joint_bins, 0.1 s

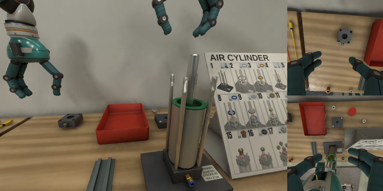R joints 119 58 -87 89 -63 93 -36, 463 -145 307, 1 1 -100, 2 -100 -1, 60, tips 0 -39 137, 12 38 139, -12 38 139. L joints 96 54 -84 68 -79 86 -57, 571 250 153, 1 0 -100, 0 -100 0, 68, tips 0 43 145, 12 -42 147, -12 -42 146. Torso joints 488. Base. Head -9 17. Camera 200 -14 241, 94 -14 -30, -15 -99 0

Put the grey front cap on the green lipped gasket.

125 128 127 118 125 130 118 122 128 128 128 128 128 128 128 128 128 126 120 128 118 127 126 122 146 128 128 128 128 128 128 128 128 128 128 128 128 128 128 128
